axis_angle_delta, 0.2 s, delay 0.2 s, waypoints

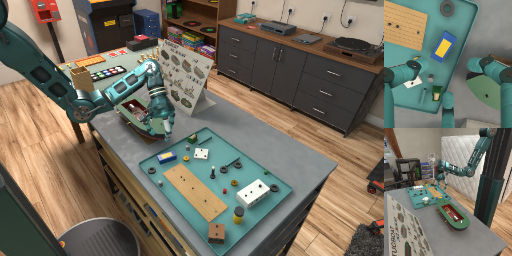R 438 -152 984, 0 -1 -100, 27 96 0, 62, tips 0 -40 153, 34 19 152, -34 19 153. Base. Camera 36 -767 1586, 52 58 -63, 74 -67 0

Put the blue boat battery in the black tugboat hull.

position: -0.2 -0.8 -8.0; rotation: 0.01 0.11 -0.99 1.4; gripper: 6.9; thumb: 0.0 -0.3 0.0; index: 0.4 0.2 0.0; middle: -0.4 0.2 0.0
base: 0.0 0.0 -0.1
